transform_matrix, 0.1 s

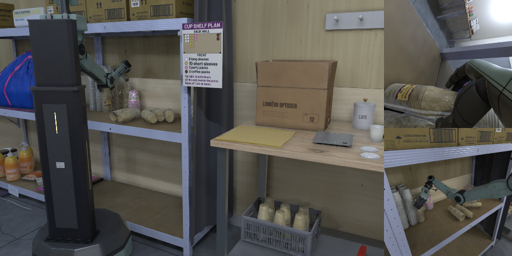R 786 86 1010, 51 42 -75, -63 77 0, 68, tips 16 12 148, 27 101 150, 5 96 149, -16 93 145. Base. Camera -1814 -900 1326, 97 11 -23, 11 -99 -1
matrix: -0.577 -0.635 0.514 0.786 -0.475 0.773 0.421 0.086 -0.664 -0.001 -0.748 1.010; gripper: 0.068; thumb: 0.016 0.012 0.148; index: 0.027 0.101 0.150; middle: 0.005 0.096 0.149; ring: -0.016 0.093 0.145
base: 0.000 0.000 0.000

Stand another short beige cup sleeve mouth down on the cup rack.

matrix: -0.576 -0.631 0.520 0.762 -0.472 0.776 0.418 0.066 -0.667 -0.004 -0.745 1.023; thumb: 0.015 0.012 0.148; middle: 0.005 0.097 0.149
